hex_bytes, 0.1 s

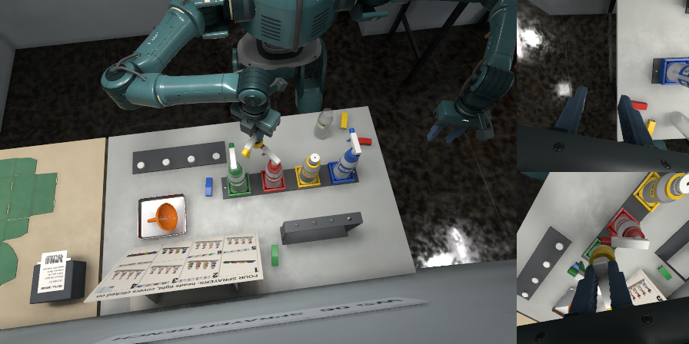R -16 720 368, 0 100 0, 86 0 -51, 15. L 498 768 380, -2 99 -14, -99 0 13, 40. Base. Camera 1021, -1 94 34, 100 1 0

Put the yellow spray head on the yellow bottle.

8508EE8058127F56B7ED5800800800800800800A23800800800
